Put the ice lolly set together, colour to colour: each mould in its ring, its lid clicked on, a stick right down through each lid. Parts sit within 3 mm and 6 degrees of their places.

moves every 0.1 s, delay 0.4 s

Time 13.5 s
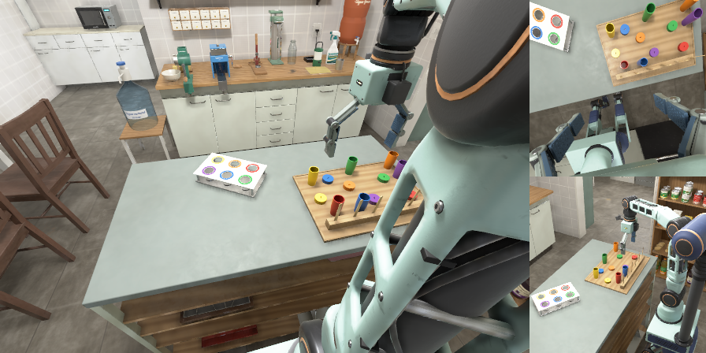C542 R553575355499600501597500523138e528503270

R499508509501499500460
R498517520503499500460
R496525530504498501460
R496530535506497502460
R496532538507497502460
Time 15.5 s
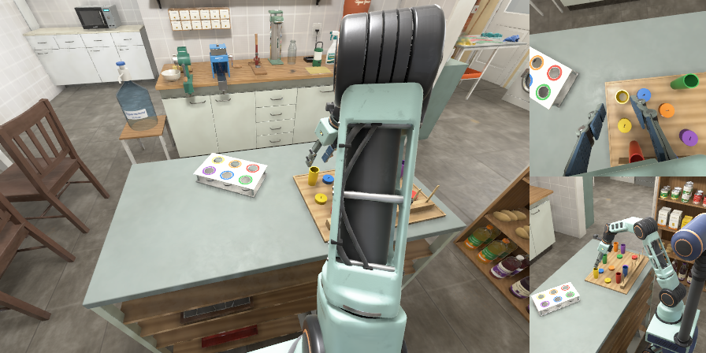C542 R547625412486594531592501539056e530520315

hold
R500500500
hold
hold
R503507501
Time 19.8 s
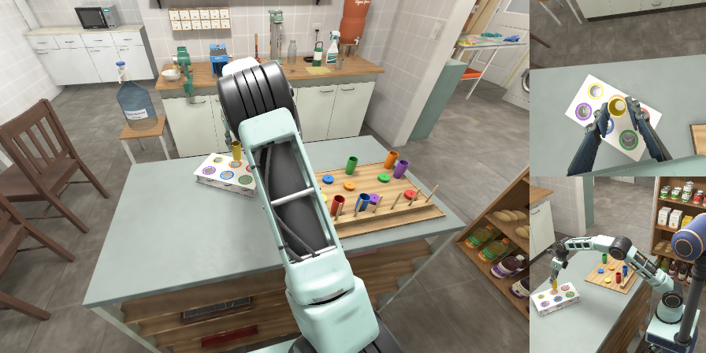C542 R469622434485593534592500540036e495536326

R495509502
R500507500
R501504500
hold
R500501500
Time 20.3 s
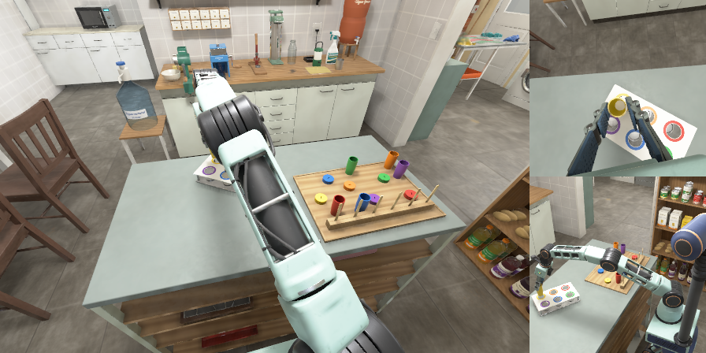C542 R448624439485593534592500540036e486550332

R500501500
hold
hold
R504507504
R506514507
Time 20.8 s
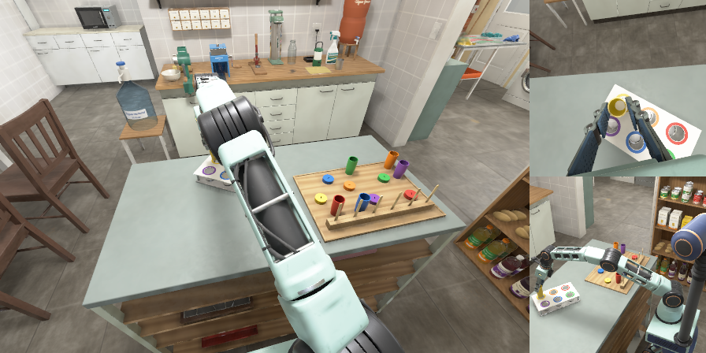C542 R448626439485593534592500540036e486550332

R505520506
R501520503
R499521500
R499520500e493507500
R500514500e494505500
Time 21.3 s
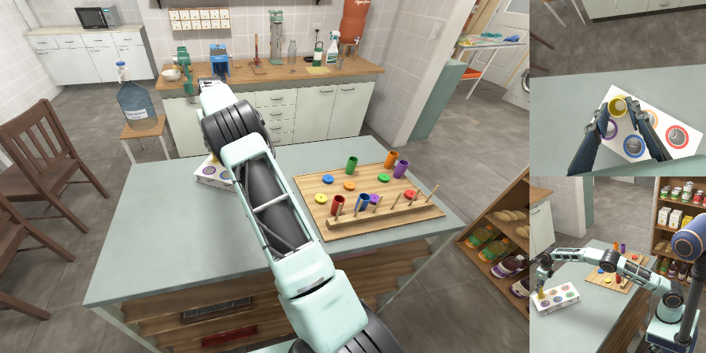C542 R449629440485593534592500540036e487552333

R500509499e498502500
R500505500
hold
hold
R500501500500500500520
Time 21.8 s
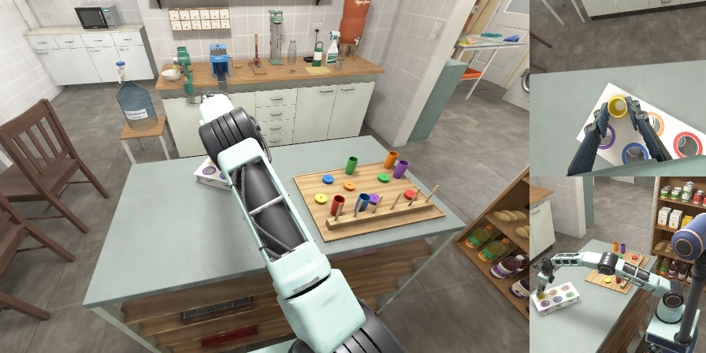C542 R450640441485593534592500540036e485556335

hold
hold
R500500500
hold
hold
R500493500500501500500
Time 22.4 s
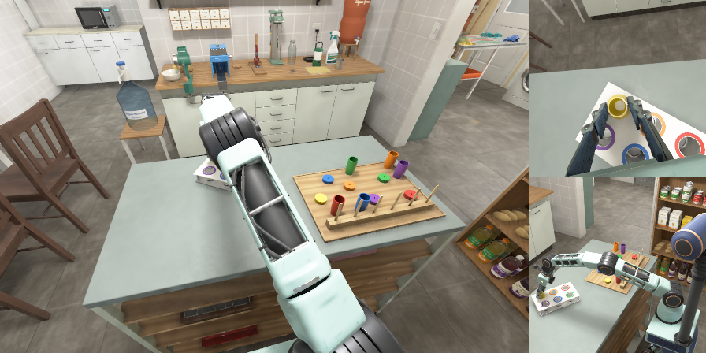C542 R450641441485593534592500540049e485556334

R500481500
R507477500500501500500
R519482499500502500500
R534490497500504500500
R546493496500504500500
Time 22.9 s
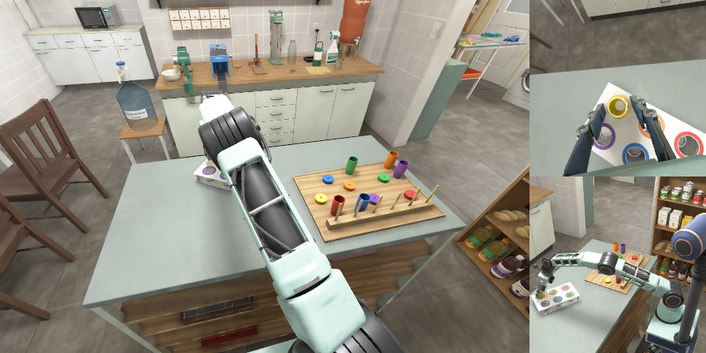C542 R450639441485593534592500539056e485556334

R554494495500505500500
R555496495500505500500
R555497495500506500500
R555497495500506500500
R556497495500506499500
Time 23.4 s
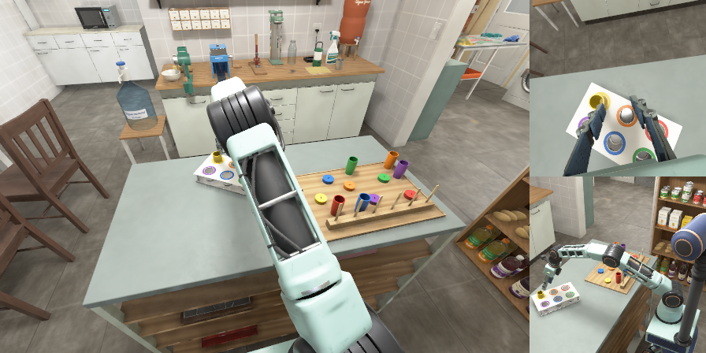C542 R464632440486592536594500535056e491546331

R555497496501506499500
R556498496501506500500
R556498495500506500500
R556498495500507500500e517494499
R554498496500507500500
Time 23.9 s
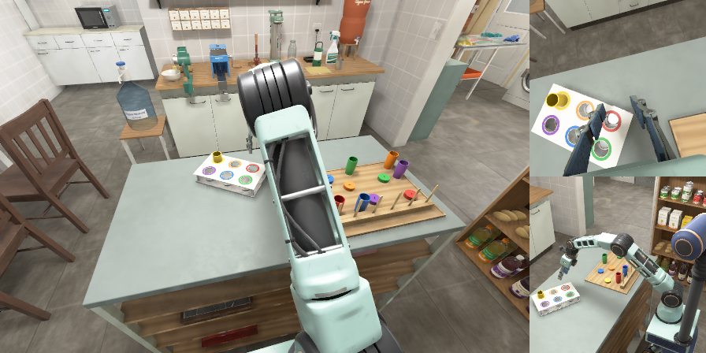C542 R494630437490592538597500525056e503535328

R556498496500507499500
R556498496501507500500
R556499495501506500500
R555499495500506500500
R554499496500507500500
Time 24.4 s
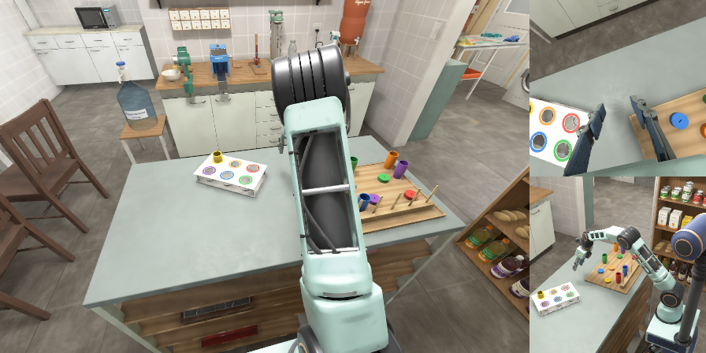C542 R525628435494592540599501513056e514530327

R556499496501507499500
R556499495501507499500
R555499496501506500500
R554499496500506500500
R556499495500507500500
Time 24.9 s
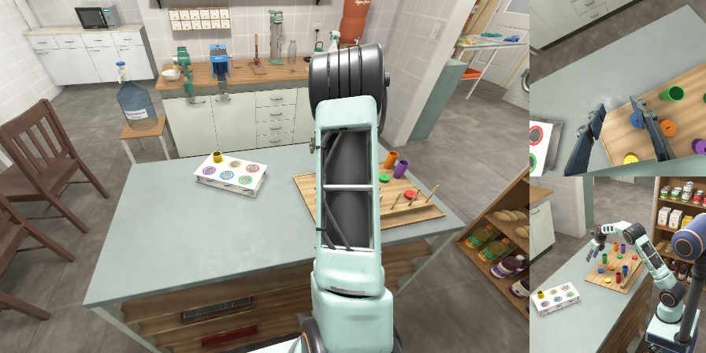C542 R558628432500591541600501499056e527530328

R555499496501506499500e521512506
R557499496501506499500
R555500496501506500500
R557500495501506500500
R556501495501506499500
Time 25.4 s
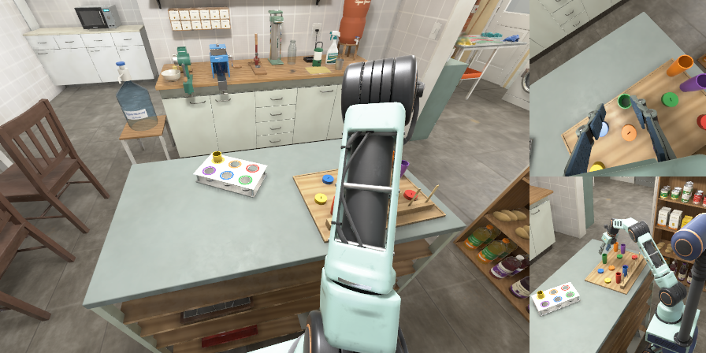C542 R589627430505591541599501487056e540533330

R556501496501506499500
R551501497501505499500
R546503496501504500500
R530504498
R514505499501501499500
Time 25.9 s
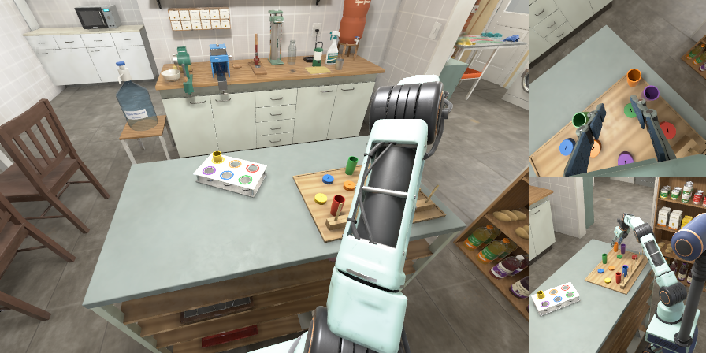C542 R619627427510590542597500476056e555543332

R502505500
R499503501
hold
hold
hold
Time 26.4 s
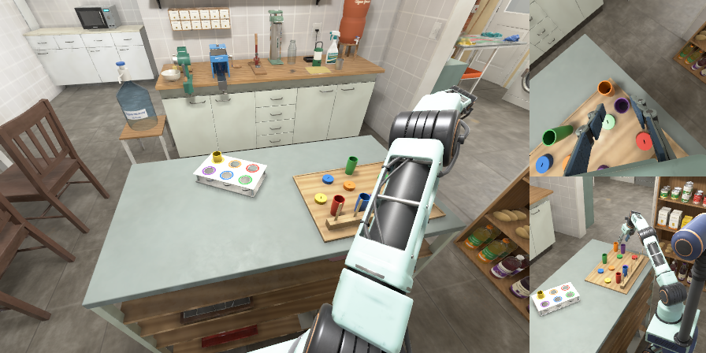C542 R636629425512590542596500472056e567554333

R503508500
R506516500
R505521500
R501521500
R500518500
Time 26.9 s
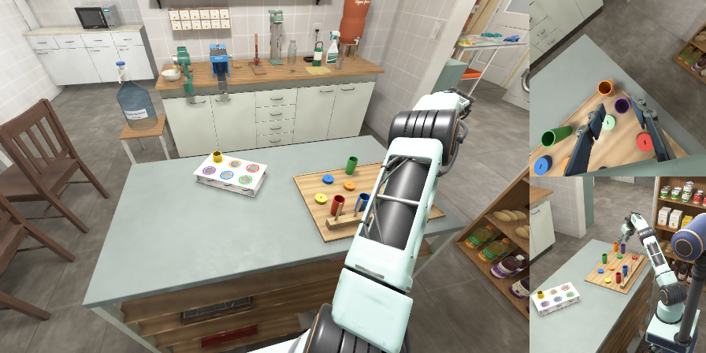C542 R636629426513590542596500472056e567554333

R500512500
hold
R500502500
R500500500
R500500500500500500472
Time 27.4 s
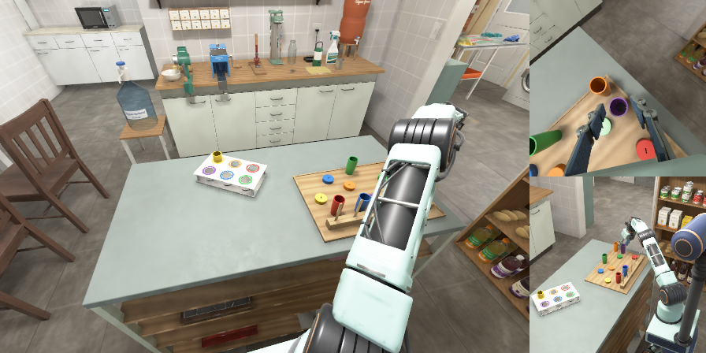C542 R638639426513590542596500472056e569558334

hold
hold
hold
hold
hold
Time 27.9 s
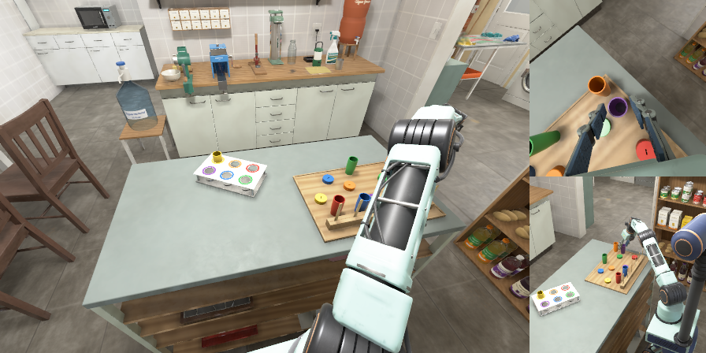C542 R638641426513590542596500471053e569558335

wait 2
R498487500500499500500
R494473500500498500500
R480465499499497500500
R466467499499496500500
R456471500500495500500e469466494
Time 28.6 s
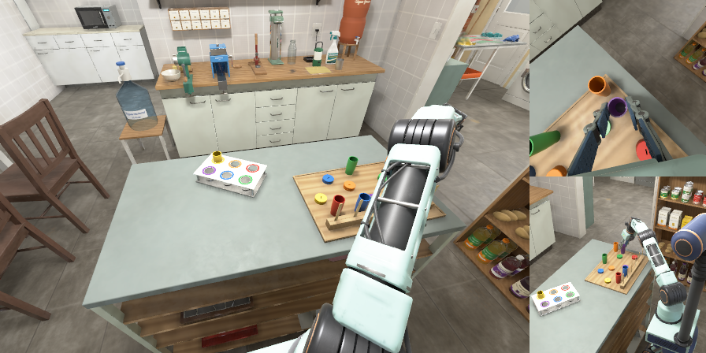C542 R638641426513590542596500471037e569558335

R451477499500494501500e468468493
R448484499499494501500
R448488499499494500500
R446491499499494500500
R446492499499494501500
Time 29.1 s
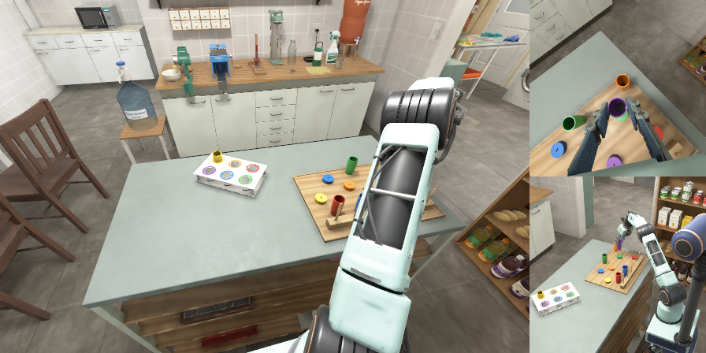C542 R622623426510590543598500479037e560544331

R446493500500494501500
R446495499500493501500
R446496499500493500500
R446497499499493500500
R446497499499493500500
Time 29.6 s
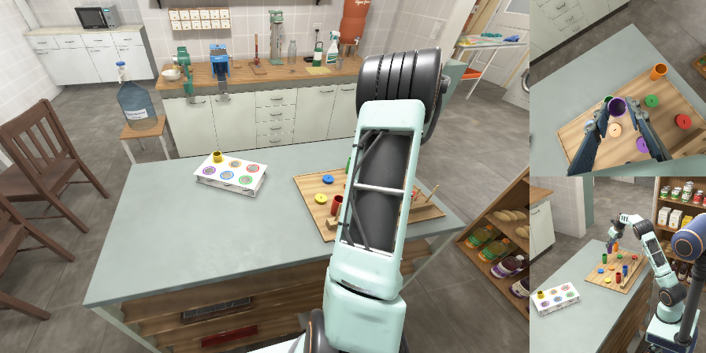C542 R593618425505590544599500490037e544530326

R446498499499493500500
R446499500500494501500
R445500500500493501500
R446500499500493500500
R446500499500493500500e479497494
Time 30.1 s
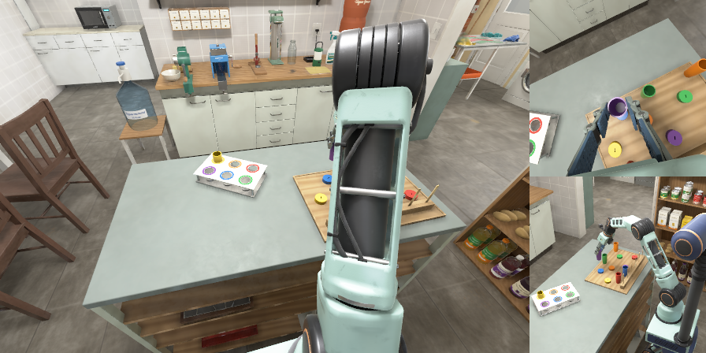C542 R566616425500590544600499501037e532522319

R445500499500493501500
R447502499499493500500
R448502499500493500500
R446502499500493501500
R446502499500494501500
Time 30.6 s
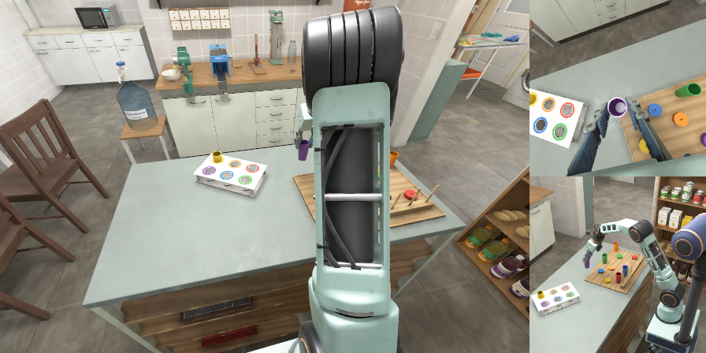C542 R533616424493590544599500515037e521519315

R446503500500494500500
R446504499500494500500
R447503499500494500500
R447503499501494500500
R447505499501494500500
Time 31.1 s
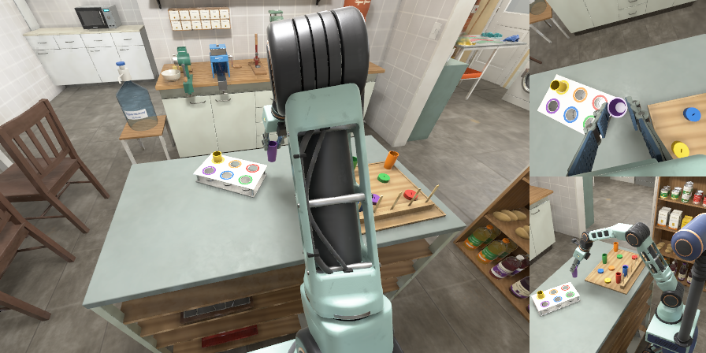C542 R504617424488590542596500527037e512519313

R446505500500494501500
R446505499500494501500
R446505499500494500500
R448505499501495500500e475515504
R453507500500496501500e476516504
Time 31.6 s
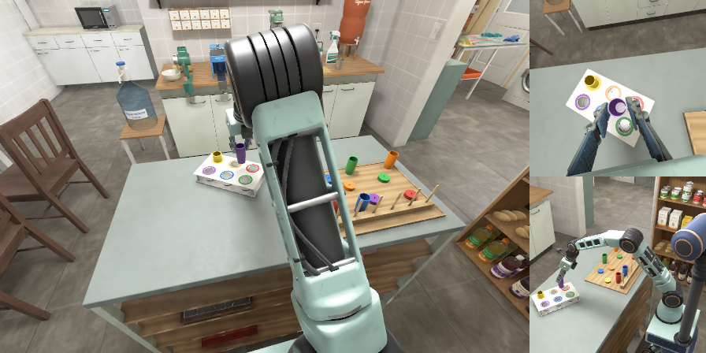C542 R477619423484590541593500537037e502523314

R462507500501497501500e482513504
R479508500501498500500
R494509499
R500507500
R501504500
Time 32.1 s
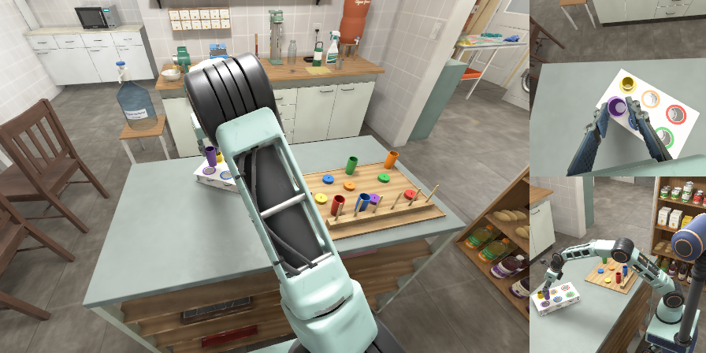C542 R447623423480590538589500546037e489531317

hold
R500501500
hold
R500501500
hold
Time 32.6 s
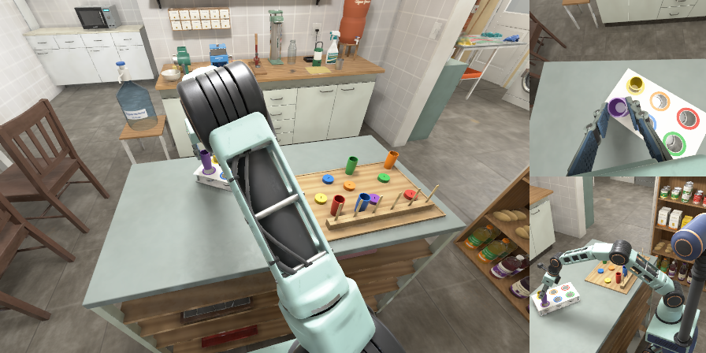C542 R443626423479590539588500547037e486533318

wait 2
R501510501
R501522502
R500528502
R500527501
R501520500
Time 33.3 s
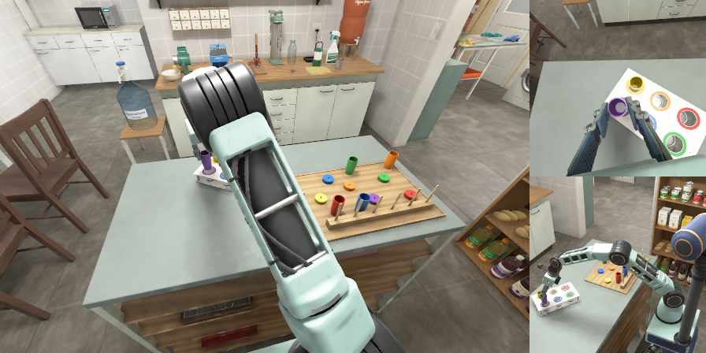C542 R443626423479590539588500547037e486533318

R501514500
R500507500
hold
hold
R500500499499500500519
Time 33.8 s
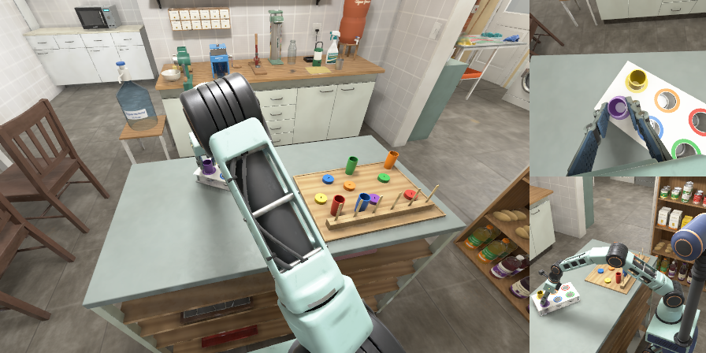C542 R444639423479590539588500547037e485538322

hold
hold
hold
R500498500
R500488500
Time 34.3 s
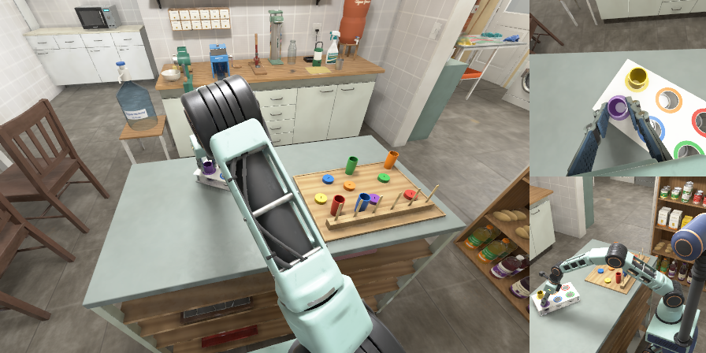C542 R444641423479590538588500547039e485539322

R502478500
R511478496499501499500
R523485491498502499500
R538491485497502499500
R548493482496502498500
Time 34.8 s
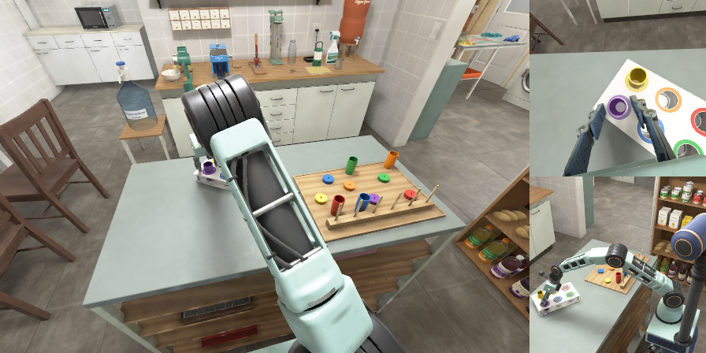C542 R444639423479590538588500547056e485538322

R553494480496503498500
R552496479495504498500
R552497479495504497500
R553497480495503497500
R552497480495503498500
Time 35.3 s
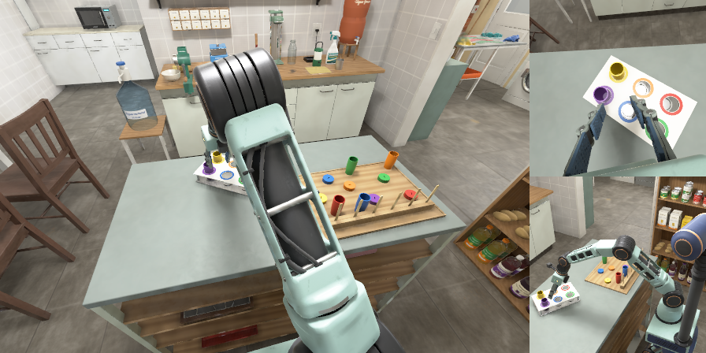C542 R459631418482592536590500545056e493528316

R553498480494504498500
R552498479494504497500e513492492
R552498479494504497500e512492492
R552498479495504498500e515493493
R554499480495504498500
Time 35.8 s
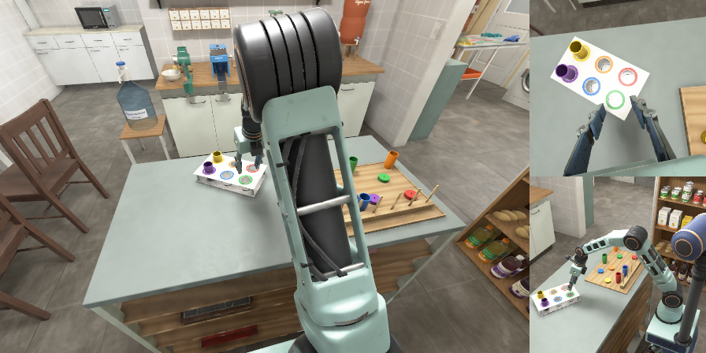C542 R485629407487594530592500539056e506519310

R552499480494503498500
R551499480494503498500
R551499480495503498500
R552499479495503498500
R552500480496504498500
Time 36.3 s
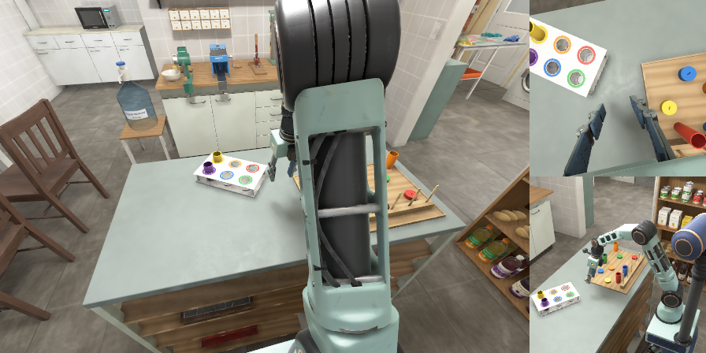C542 R517628395493597521595500532056e514514305

R550501481496503499500
R545502483496503499500
R537504486497502499500
R520505492
R506506497
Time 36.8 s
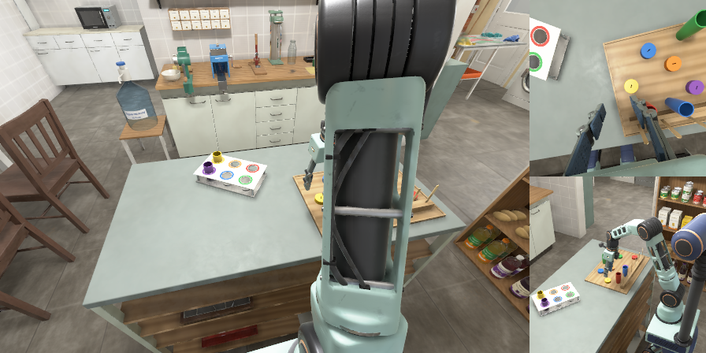C542 R545627384496599513597500526056e523512304

R500505500
hold
hold
hold
R501507502500505500500
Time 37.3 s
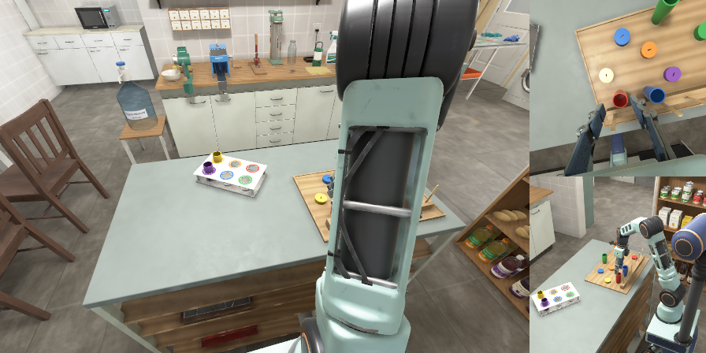C542 R561629378497600509597501523056e528513305

R503515502500509500500
R503520501500506500500
R501522500500502500500
R500519500
R500514500
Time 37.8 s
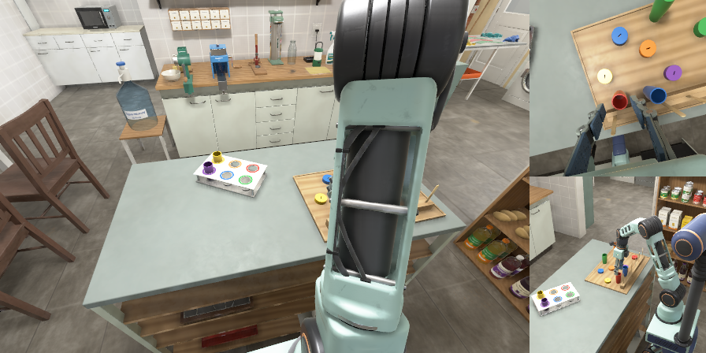C542 R561632378498600509598500518056e528514307

R500507500
hold
hold
R500499500500500500472
hold
